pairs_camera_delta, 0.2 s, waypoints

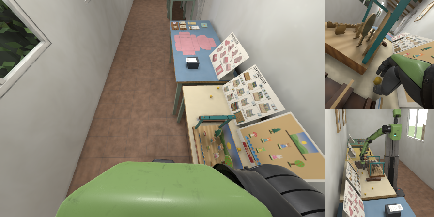R 514 427 689, 0 35 93, -1 -93 35, 35, tips 15 22 125, 24 71 126, 7 72 126, -10 40 66. Base. Camera 1632, 0 -51 -86

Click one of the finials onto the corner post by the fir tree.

position x=+0 y=+0 z=+1 grip=-1 thumb thumb_x=+0 thumb_y=+0 thumb_z=+0 index index_x=+0 index_y=+0 index_z=+0 middle middle_x=+0 middle_y=+0 middle_z=+0 ring ring_x=+0 ring_y=+1 ring_z=-1
